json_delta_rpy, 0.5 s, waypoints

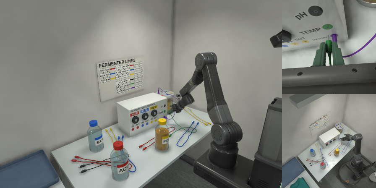R 598 -183 889, 72 12 -68, -11 -95 -29, 12. Base. Camera -230 879 1537, 70 -63 -33, -67 -74 -3

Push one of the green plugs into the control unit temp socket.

{"arm": {"position": {"x": 14.3, "y": -3.0, "z": -0.2}, "grip": 0.00}, "base": {"forward": 0.0, "left": -0.2, "turn_left": 0.0}}
